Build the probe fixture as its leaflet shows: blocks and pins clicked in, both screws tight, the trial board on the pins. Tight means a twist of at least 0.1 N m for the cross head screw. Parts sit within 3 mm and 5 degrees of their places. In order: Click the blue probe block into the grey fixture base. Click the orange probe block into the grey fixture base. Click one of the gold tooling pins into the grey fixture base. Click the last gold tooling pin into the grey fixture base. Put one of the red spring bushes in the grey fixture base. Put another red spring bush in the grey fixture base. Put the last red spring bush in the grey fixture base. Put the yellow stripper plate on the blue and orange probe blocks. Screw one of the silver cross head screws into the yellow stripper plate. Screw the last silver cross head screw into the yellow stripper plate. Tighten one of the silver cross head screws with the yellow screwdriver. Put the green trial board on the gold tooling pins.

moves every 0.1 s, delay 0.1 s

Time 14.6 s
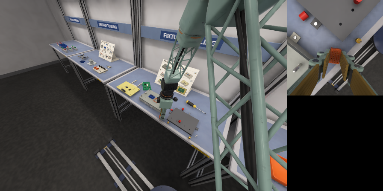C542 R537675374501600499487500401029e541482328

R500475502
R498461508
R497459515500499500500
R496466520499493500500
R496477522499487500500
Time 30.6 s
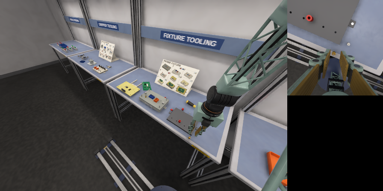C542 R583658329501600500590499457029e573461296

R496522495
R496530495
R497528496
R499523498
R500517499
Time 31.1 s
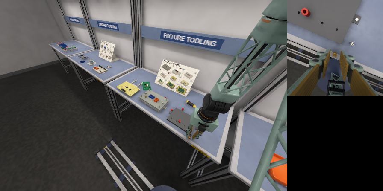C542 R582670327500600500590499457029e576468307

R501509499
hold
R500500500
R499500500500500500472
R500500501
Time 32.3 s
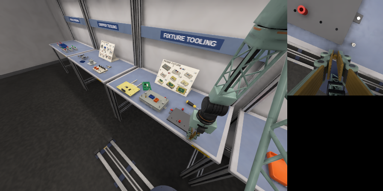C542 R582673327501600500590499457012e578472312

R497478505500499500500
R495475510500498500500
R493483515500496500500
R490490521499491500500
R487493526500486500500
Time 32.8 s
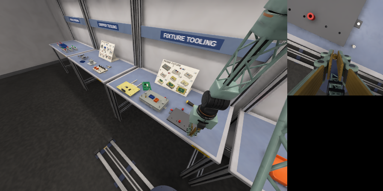C542 R580665331501600500592499460012e573466304

R484495535501483500500
R481495541501481501500
R479495545501481501500
R478495546501481501500
R478494546501481501500
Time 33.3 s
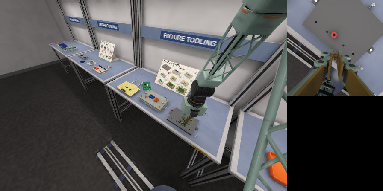C542 R572662349502600499599498489012e564467308

R478494546501481501500
R479495546502481501500
R478495546502481501500
R478495546502481501500
R478495546501481501500
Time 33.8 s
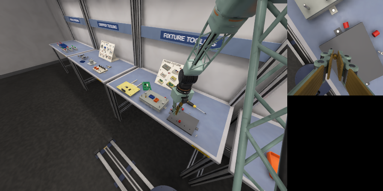C542 R560659373502600499597499524012e556472316

R478496546501481501500
R479495546502481501500
R479495546502481501500
R479495545502481501500
R481495542502482501500
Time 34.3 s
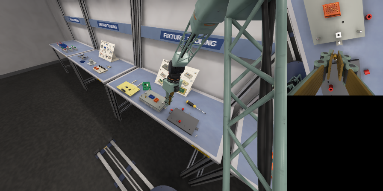C542 R549656397501600499583499555012e549479325

R483497537502484501500
R487500528502487501500
R491506521502491501500
R495514513502495501500
R497521508
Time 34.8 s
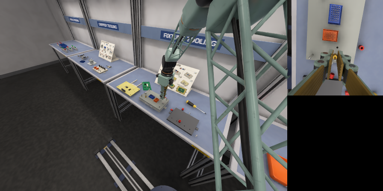C542 R541655414501600499566500575012e545486333

R498517504
hold
hold
hold
R500504500499500500500
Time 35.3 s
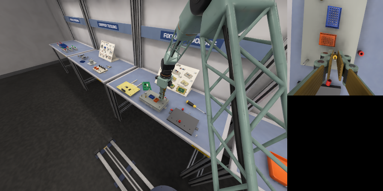C542 R540661416500600501565499576012e544490336

R500507500
R500509501499500500500
R500507500
hold
hold
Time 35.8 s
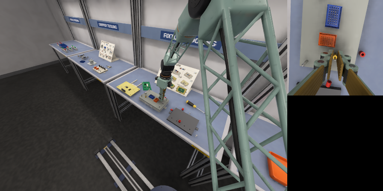C542 R540664416500600499565500576012e544492338

R500501500
R500498500
hold
hold
R499502501
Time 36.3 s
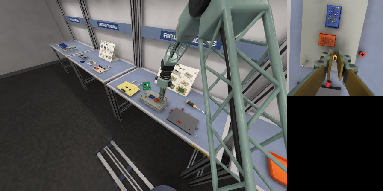C542 R540663416500600500565500576012e544491338

R499504501
R500504500
hold
hold
R500504500
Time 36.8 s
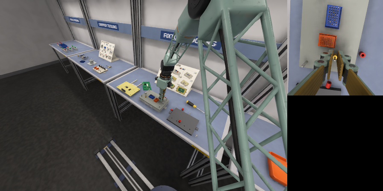C542 R540664416500600500565500576012e544492338

R500507500
R500510500
R501510500
R501509500
hold
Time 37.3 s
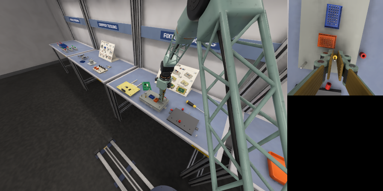C542 R540666416500600500565500576012e544493339

hold
R501502499
R501499499
R501498499
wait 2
R501498499499500500514
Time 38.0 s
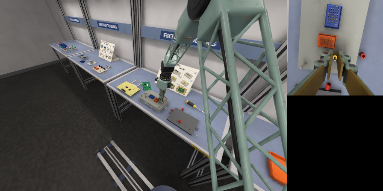C542 R540666416500600500565500576012e544493339

R501498499499500500513
hold
hold
hold
hold
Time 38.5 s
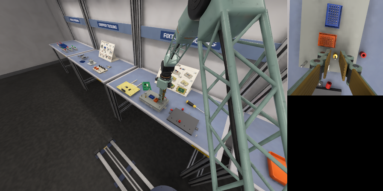C542 R540665416499600499565501576025e544493339

R500494500
R500482499
R504470492
R512464480
R520472467500500500500
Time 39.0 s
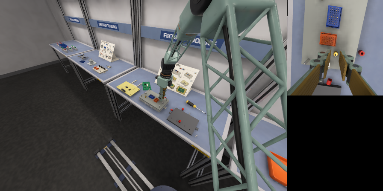C542 R541659415500600499565501576025e545489335

R526486457500500500500
R529500452499500500509
R530505450499500500500
R530506450
R529506449
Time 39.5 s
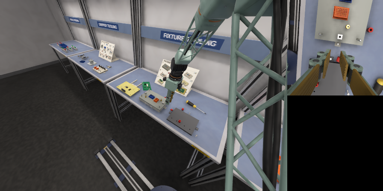C542 R553653394499600501565499576034e552475320

R528507450498500499500
R527507450
R525506455
R521505462498500499500
R514504475
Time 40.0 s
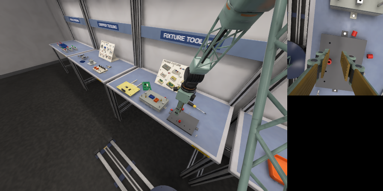C542 R568656369499600502565499576034e561468311

R506502489
R502501498
hold
hold
R501511499
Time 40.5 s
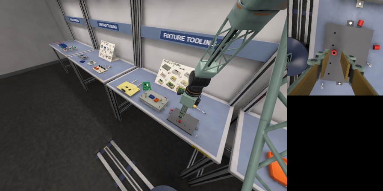C542 R572657362500600501565499576034e564467309

R502522497
R502530497
R502529498
R501523499
R500517500
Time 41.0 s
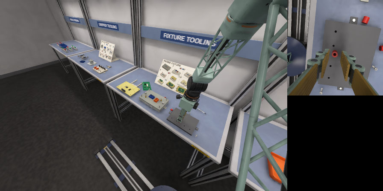C542 R572667361500600500565500576034e566474318

R500508499
R500503500
hold
R500499500500500500475
hold
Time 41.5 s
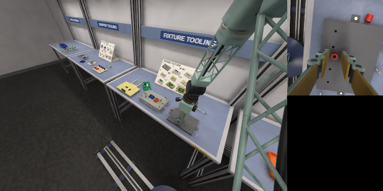C542 R572672361500600500565500576034e566477321

R500500500
hold
hold
hold
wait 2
R498488501
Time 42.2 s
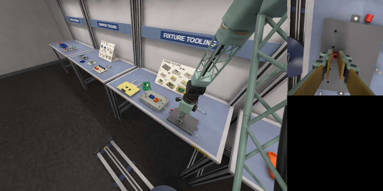C542 R572672361500600500565500576016e566477321

R494476505
R481470515
R469475528
R460481535
R457484538
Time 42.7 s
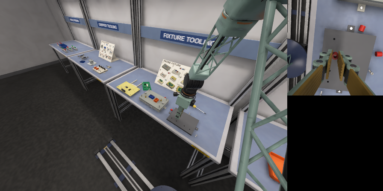C542 R566662367500600500565499576016e560471315

R456486538
R456487538
R456488538
R458490537
R467498528
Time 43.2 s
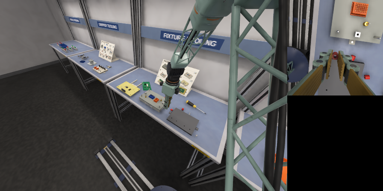C542 R544654386502600499565500576016e546474318

R479507518
R490510509
hold
R500500500
hold
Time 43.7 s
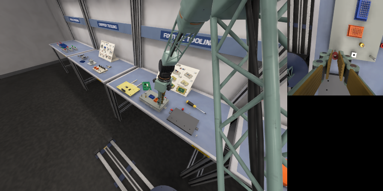C542 R534655395501600499565500576016e540478323

R500501500
R500506500
R499512500501500500500
R499518500
R500519499
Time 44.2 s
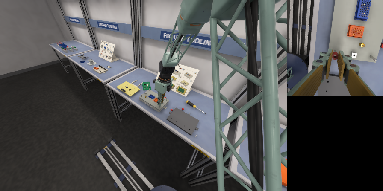C542 R534657395500600500565500576016e540479324

R501519499
R501515499
R501509500
hold
hold
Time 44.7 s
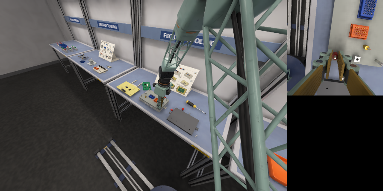C542 R534665395500600501565499576016e540483329

R500500499
R500500499500500500514
R500500499499500500511
hold
hold
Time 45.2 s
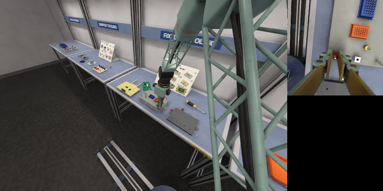C542 R533665395500600501565499576016e540483329

hold
hold
R500498500
R500490500
R501480500
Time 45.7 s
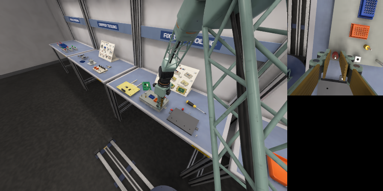C542 R534665394500600500565500576027e540483329

R504472501498501499500
R508472502494501497500
R518485502486502493500
R529501503479504488500
R536511504475506484500
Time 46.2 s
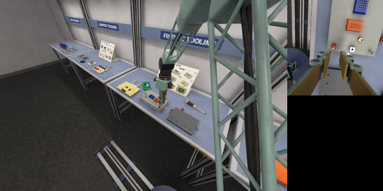C542 R539654395506599489566505575027e541480326

R536511503476506480500
R535510502478507477500
R534511501481507476500
R530511501484506476500
R524508501487504479500
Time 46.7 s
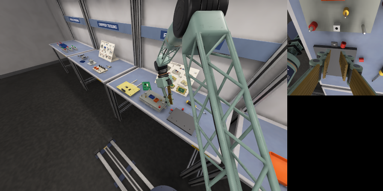C542 R557658396531582452578507562027e538506349

R514505501492502485500
hold
hold
R500501500
hold
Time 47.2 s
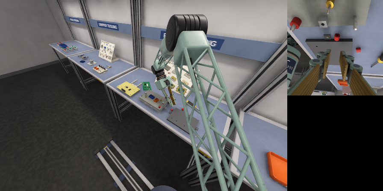C542 R562660397542571444580500559027e536520358

hold
R499511501
R498523502499499500500
R499530501499499500500
R499529500
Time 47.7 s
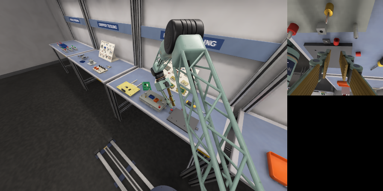C542 R561666397543570443580500560027e535523360

R500523500
R500518501
R500509500
hold
hold
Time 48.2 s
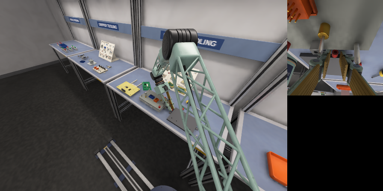C542 R561675397543570443580500560027e534531364

R500500500501500500482
hold
hold
hold
hold
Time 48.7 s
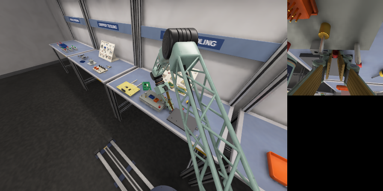C542 R561675397543571444580499560016e534531364

hold
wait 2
R500489500
R500478500500500501500
R500474502499499507500
R500478505496498514500
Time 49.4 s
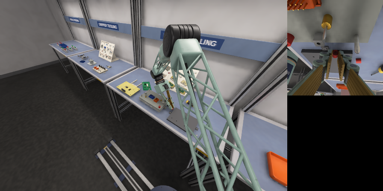C542 R561670397542571444579500561016e534528362

R500485509493497523500
R499488511492497530500
R500491512495496534500
R499491512499495535500
R499490512502495536500
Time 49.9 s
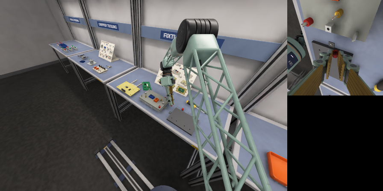C542 R560662402513579440565539565016e548523361

R499490513504495535500
R500491513508495534500
R500490513512495533500
R500489513516495532500
R500489514519495531500
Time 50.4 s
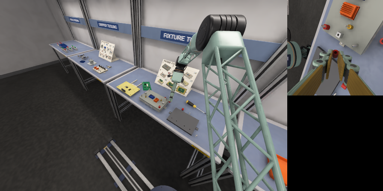C542 R560657409473582449526557578016e567520358

R499489513522495529500
R500489513524496527500
R500488514527497524500
R501489514529497520500
R500495512527498516500
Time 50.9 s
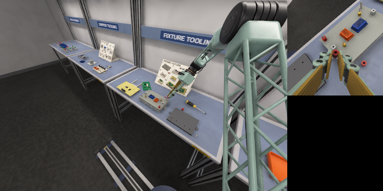C542 R559651415440577476496527596016e584512350

R500502510523499512500
R500513506513500508500
R501519502505501503500
R500515501
R500506500
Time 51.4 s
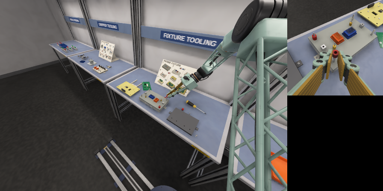C542 R559656419429570495492500600016e592510346

hold
hold
R499505499500500499500
R499511499500500498500
R499515499
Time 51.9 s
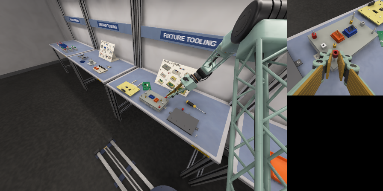C542 R559658419430571495493500600016e592511347

R500515500
R500514500
R500513500
R500508500
R500503500
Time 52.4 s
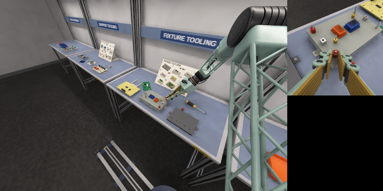C542 R559665419431572495493500600016e593515349

hold
hold
R500500500500500500515
R500500500500500500511
hold
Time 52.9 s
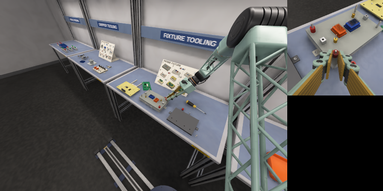C542 R559665419431572495493500600016e593515349

hold
hold
hold
R500494500
R500483500
R499476502501496497500
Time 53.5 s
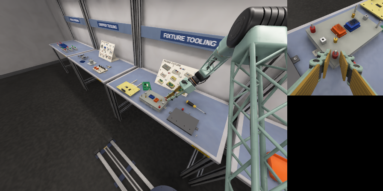C542 R559664419431572495493500600027e593515349

R498478505502491491500
R495486510504484484500
R493492514506479479500
R492496516508476476503
R492497517510475475500
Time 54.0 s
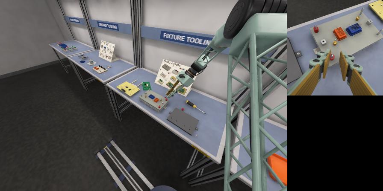C542 R557655422447584488473497596027e581507347

R492496517512474475500
R492497518513474476500
R492498517514476478500
R494502515513479482500
R495509511510485487500
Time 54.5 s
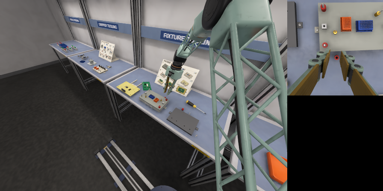C542 R554654431487599492434498575030e558499344

R498518505506492493500
R499519501
R500512500
hold
hold
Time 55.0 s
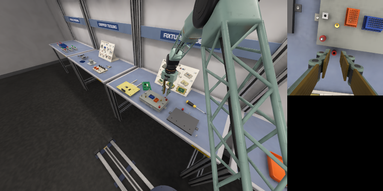C542 R553660433499600500424499565030e552498344

hold
R503511502
R506521504
R506530503
R502529501
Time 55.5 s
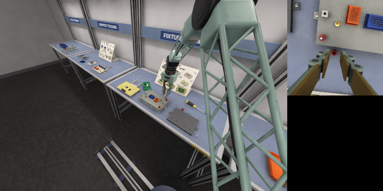C542 R554664434499600500424499565030e552501346

R500524500
R500518500
R500509500
R500503500
hold
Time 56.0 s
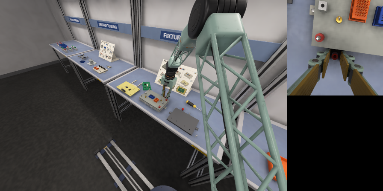C542 R554675434499600500424499565030e553507351

R500500500500500500479
R500500500
hold
hold
hold
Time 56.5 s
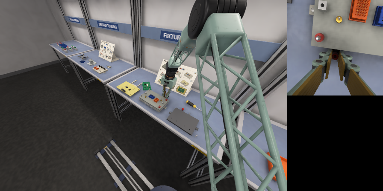C542 R554675434499600500424499565017e553507351

hold
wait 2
R499488500
R495475502
R484464507
R472465513
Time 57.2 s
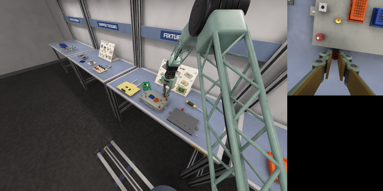C542 R553670435499600501424499565017e552504349

R460472519
R453480522
R450487525
R450487525500500500500
R451486525
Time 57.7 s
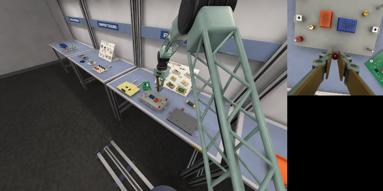C542 R534657444500600499424501565017e540504348

R453489524
R464498519
R477507512
R489510506
hold
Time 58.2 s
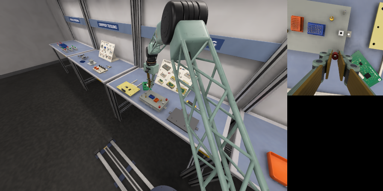C542 R514654454501600499424502565017e528512353

hold
hold
hold
hold
R499507500
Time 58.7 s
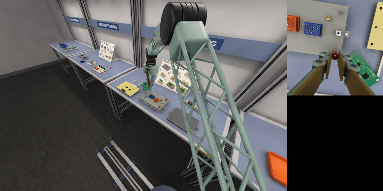C542 R513655454500600500424500565017e529513353

R499514500501500499500
R499519500
R500519500
R500518500
R500516500
